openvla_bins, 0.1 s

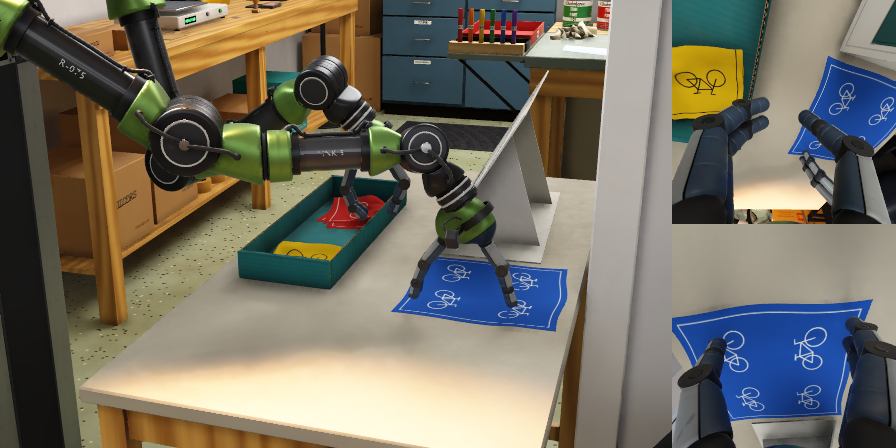R 196 106 1447, 1 94 34, -95 -10 28, 126, tips 0 -75 145, 12 73 147, -12 74 147. L 70 -27 1606, 11 95 30, 99 -7 -15, 32, tips 0 25 145, 12 -24 146, -12 -24 147. Base. Camera 621, -1 -94 -34

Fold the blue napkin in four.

128 131 129 128 128 128 255 128 128 128 128 128 128 128 128 128 128 128 128 128 128 128 65 128 128 128 128 128 128 128 128 128 128 128 128
